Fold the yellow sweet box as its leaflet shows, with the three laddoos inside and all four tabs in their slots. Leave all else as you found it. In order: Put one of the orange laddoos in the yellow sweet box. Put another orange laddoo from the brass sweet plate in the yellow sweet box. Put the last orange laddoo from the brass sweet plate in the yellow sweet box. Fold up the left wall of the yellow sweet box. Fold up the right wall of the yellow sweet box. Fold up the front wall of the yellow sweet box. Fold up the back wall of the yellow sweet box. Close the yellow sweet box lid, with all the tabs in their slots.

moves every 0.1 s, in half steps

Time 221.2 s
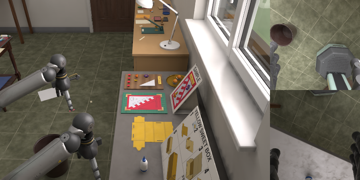C535 R453705408500600500449500586126t500425645i523574647m500574647r477574647e390673350 L407700509499600500551501414126t500576645i523426647m500426647r477426647e337669461

R498498499 L498498499
R498494499 L498492499
R500480497e502482501 L500480497e502482501
R500464497e502464501 L500464497e503464500
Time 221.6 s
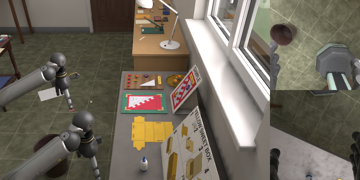C535 R454702408500600500449500586126t500425645i523574647m500574647r477574647e390672350 L407697509499600500551501414126t500576645i523426647m500426647r477426647e337668461

R498450499e503454503 L498450499e503454503
R497448497e502456504 L497448497e503456503
R498452499e503458503 L500450497e503456503
R500458497e503458503 L500456497e504458501
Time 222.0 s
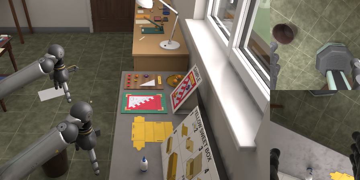C535 R453692408500600500449500586126t500425645i523574647m500574647r477574647e390662351 L407686509499600500551501414126t500576645i523426647m500426647r477426647e338658462

R501464498e503460500 L500464497e501460498
R498478499e503466497 L500478497e501468496
hold
hold
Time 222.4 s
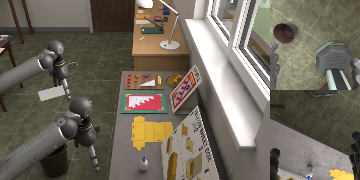C535 R453688408500600500449500586126t500425645i523574647m500574647r477574647e390656350 L407683509499600500551501414126t500576645i523426647m500426647r477426647e337652461

hold
hold
L498498499
R500498497 Li500498499r500498499
Li500490495r500490495
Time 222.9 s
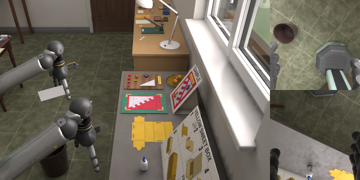C535 R453688408500600500449500586126t500425645i523574647m500574647r477574647e390656350 L407683509499600500551501414126t500576645i523425646m500426647r477425646e337652461

Li500486493r500486493
Li500480489r500480489
Li500485491r500485491
Li500487491r500487491
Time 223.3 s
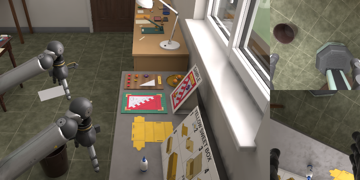C535 R453688408500600500449500586126t500425645i523574647m500574647r477574647e390656350 L407683509499600500551501414126t500576645i523406636m500426647r477406636e337652461

Li500490492r500491492
hold
Lr500496497
Ri500503499r500503499 Li500499499
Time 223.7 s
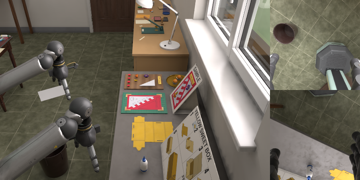C535 R453688408500600500449500586126t500425645i523574647m500574647r477574647e390656350 L407683509499600500551501414126t500576645i523398629m500426647r477398629e337652461

Ri500511495r500511495
Ri500517491r500517491
Ri500519489r500519489
Ri500517489r500517489
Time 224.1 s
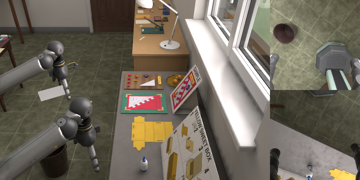C535 R453688408500600500449500586126t500425645i523588639m500574647r477588639e390656350 L407683509499600500551501414126t500576645i523398629m500426647r477397629e337652461

Ri500512491r500512491
Ri500509493r500509493
hold
hold
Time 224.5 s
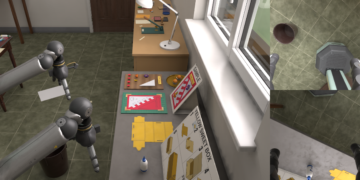C535 R453688408500600500449500586126t500424645i523603629m500574647r477603629e390656350 L407683509499600500551501414126t500576645i523398629m500426647r477397629e337652461

L500498500503502500500
L502496507506506500500
L510492519513514500500
L520490532524524502500
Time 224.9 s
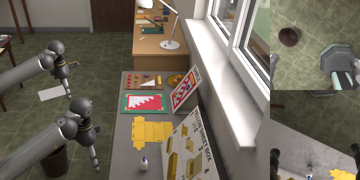C535 R453688408500600500449500586126t500424645i523603629m500574647r477603629e390656350 L408682513499600507544507411126t500576645i523398629m500426647r477397629e337652462

L528486544534534503500
L536482554540546505500
L541480557545554506500e485476555
L546478560549562510500
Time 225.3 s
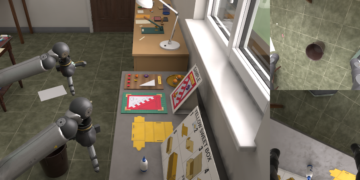C535 R454688408500600500449500586126t500424645i523603629m500574647r477603629e390656350 L417678526503593538509537408126t500576645i523397629m500426647r477397629e335648472

L552478559555570515500
L556484552557578519500
L551494542555584525500
L540506533551586530500e466454563
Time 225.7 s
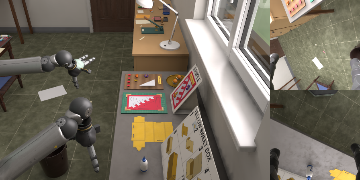C535 R453688408500600500449500586126t500424645i523603629m500574647r477603629e390656350 L429676537520572566453566442126t500576645i523397629m500426647r477397629e328639488

L528522526547586534500e461452559
L509540518545586540500
L484558513539582543500
L460572511532578545500e452438548
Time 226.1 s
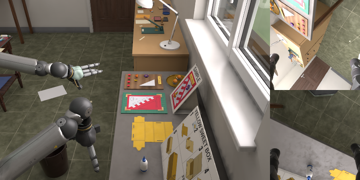C535 R453688408500600500449500586126t500424645i523603629m500574647r477603629e390656350 L431684542540561568418557498126t500576645i523397629m500426647r477397629e320627500

L436580511524572546500e453436544
L410584514518566547500e452436538
L395580514511558546500e454440530
L386572514507548542500e459444523
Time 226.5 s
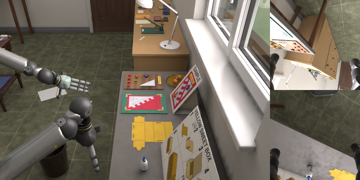C535 R453688408500600500449500586126t500424645i523603629m500574647r477603629e390656350 L413702544549568555415523547126t500576645i523397629m500426647r477397629e309614509

L388560513503540537500e465452517
L394548508500532531500e468460513
L408536507498524524500e474466509
L431522505497516519500e484476507
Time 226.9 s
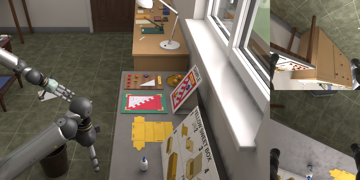C535 R453688408500600500449500586126t500424645i523603629m500574647r477603629e390656350 L391714547544578544426504567126t500576645i523397629m500426647r477397629e302604512

L456512502498510512500e492486504
L483504499499504504500
hold
hold
hold
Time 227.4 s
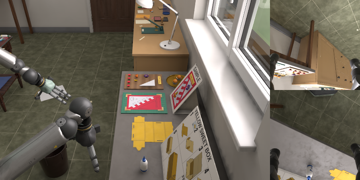C535 R453688408500600500449500586126t500424645i523603629m500574647r477603629e390656350 L385716547542581542429501570126t500576645i523397629m500426647r477397629e301602512

hold
hold
L498494496
hold
hold
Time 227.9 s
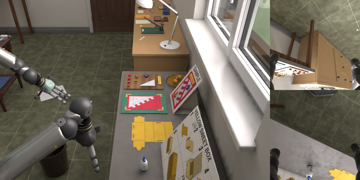C535 R453688408500600500449500586126t500424645i523603629m500574647r477603629e390656350 L385716547542581542429501570126t500576645i523397629m500426647r477397629e300602512

L500498497
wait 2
R500498500
R502496504501500496500
R504492514504500493500
R508488525505500488500
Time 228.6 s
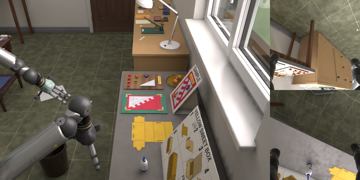C535 R454688410503600501449501586126t500424645i523603629m500574647r477603629e391656350 L385716547542581542429501570126t500576645i523397629m500426647r477397629e300602512

R510482537504502485500
R510480547507502482500e527496502
R508476556511500478500e528496500
R501474564513500475500e534496497
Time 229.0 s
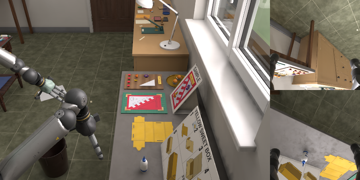C535 R456684420516599505450504586126t500424645i523603629m500574647r477603629e396655349 L385716547542581542429501570126t500576645i523397629m500426647r477397629e300602512

R495474571516498474500
R490478575519498477500
R484484572523500482500
R480492567527504486500e541488495
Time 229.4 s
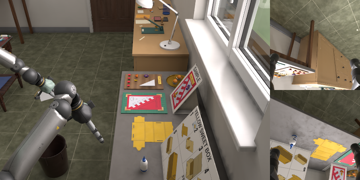C535 R455679437533593517450501587126t500424645i523603629m500574647r477603629e406654347 L385716547542581542429501570126t500576645i523397629m500426647r477397629e300602512

R478498560529506490500e540488492
R476506553531508497500e544486488
R476516545530510504500e544486485
R472522537528510510500e543484486
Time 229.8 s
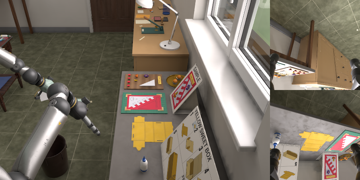C535 R451680448538587532455487588126t500424645i523603629m500574647r477603629e416650344 L385716547542581542429501570126t500576645i523397629m500426647r477397629e300602512

R470528527527510515500e544482485
R466536516526510522500e544480482
R463544503521512528500e544478482
R462550492516514531500e544476482
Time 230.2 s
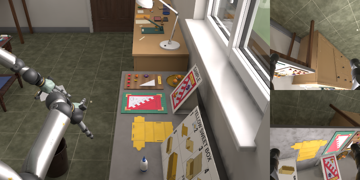C535 R444687454531584545465466587126t500424645i523603629m500574647r477603629e426646340 L385716547542581542429501570126t500576645i523397629m500426647r477397629e300602512

R464556480510516535500e542474481
R467558467505518538500e539474481
R470558454501520540500e539474481
R475558443496520539500e538474480
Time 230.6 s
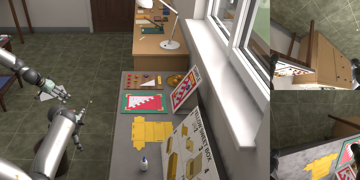C535 R435701448513587547491454588126t500424645i523603629m500574647r477603629e435640335 L385716547542581542429501570126t500576645i523397629m500426647r477397629e300602512

R477556434491522539500e534472481
R481552426486526538500e533472483
R486548426483528536500e530472486
R490544421481528531500e527474486
